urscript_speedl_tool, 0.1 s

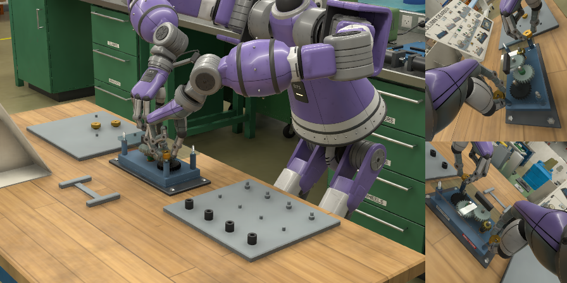R -148 569 1671, 0 100 0, -55 0 -83, 16, tips 14 31 124, 22 60 125, 6 63 126, -10 43 56. L -96 570 1485, -1 100 0, 91 0 -41, 10, tips 20 -34 123, 32 -59 125, 3 -59 124, -10 -43 56. Base. Camera 662, 0 34 94, 100 -1 0

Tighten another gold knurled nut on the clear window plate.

speedl(in_tool([0.000, 0.000, 0.000, 0.00, 0.00, 0.00]), a=5) # right
rq_move(252) # right
set_thumb([0.000, 0.000, 0.000]) # right
set_index([0.000, 0.000, 0.000]) # right
set_middle([0.000, 0.000, 0.000]) # right
set_ring([0.000, 0.000, 0.000]) # right
speedl(in_tool([0.000, 0.000, 0.000, 0.00, 0.00, 0.00]), a=5) # left
rq_move(253) # left
set_thumb([-0.021, -0.006, 0.014]) # left
set_index([0.000, 0.000, 0.000]) # left
set_middle([-0.002, 0.013, 0.000]) # left
set_ring([0.000, 0.000, 0.000]) # left
set_base([0.000, 0.000, 0.00])
